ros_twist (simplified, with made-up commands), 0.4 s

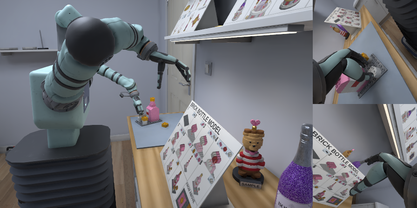R 413 -264 383, 16 -27 -95, 93 -27 23, 81, tips 13 -10 103, 18 89 104, 3 89 105. L 361 346 70, 13 3 -99, -32 95 -2, 26, tips 13 -20 104, 17 -58 105, 3 -58 105. Base. Camera 228 -883 504, 19 94 -29, 98 -20 -2

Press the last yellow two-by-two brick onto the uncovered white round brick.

right_twist: {linear: {x: 0.000, y: 0.000, z: 0.000}, angular: {x: 0.00, y: 0.00, z: 0.00}}
right_gripper: {position: 0.081}
right_thumb: {thumb_x: 0.000, thumb_y: 0.000, thumb_z: 0.000}
right_index: {index_x: 0.000, index_y: 0.000, index_z: 0.000}
right_middle: {middle_x: 0.000, middle_y: 0.000, middle_z: 0.000}
left_twist: {linear: {x: 0.006, y: -0.076, z: 0.056}, angular: {x: 0.00, y: 0.03, z: 0.17}}
left_gripper: {position: 0.046}
left_thumb: {thumb_x: 0.000, thumb_y: 0.025, thumb_z: 0.001}
left_index: {index_x: 0.000, index_y: -0.025, index_z: 0.000}
left_middle: {middle_x: 0.000, middle_y: -0.025, middle_z: 0.000}
cmd_vel: {linear: {x: 0.000, y: 0.000}, angular: {z: 0.000}}
